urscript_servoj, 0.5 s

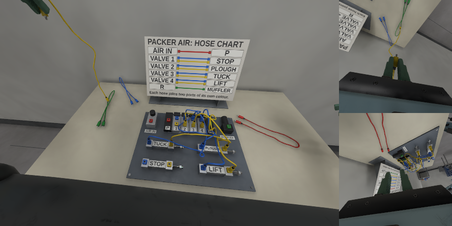R joints 102 84 -69 75 134 -88 -77, 464 -519 251, 26 70 -67, -94 34 0, 25. L joints 148 51 -88 75 88 -102 35, 572 411 469, 43 9 -90, -21 98 0, 13. Torso joints 435. Base. Head 5 50. Camera 175 7 521, 64 6 -76, 9 -100 0
servoj([1.7777, 1.4733, -1.2114, 1.3031, 2.3313, -1.5417, -1.3456]) # right
rq_move(197) # right
servoj([2.5822, 0.8862, -1.5358, 1.3076, 1.5431, -1.7842, 0.6040]) # left
rq_move(226) # left
set_torso([0.435])
set_base([0.000, 0.000, 0.0000])
set_head([0.0935, 0.8701])

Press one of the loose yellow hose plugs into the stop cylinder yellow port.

servoj([1.7765, 1.4723, -1.2125, 1.3015, 2.3312, -1.5411, -1.3469]) # right
servoj([2.6585, 0.8978, -1.4419, 1.2300, 1.6019, -1.6838, 0.2494]) # left
rq_move(255) # left
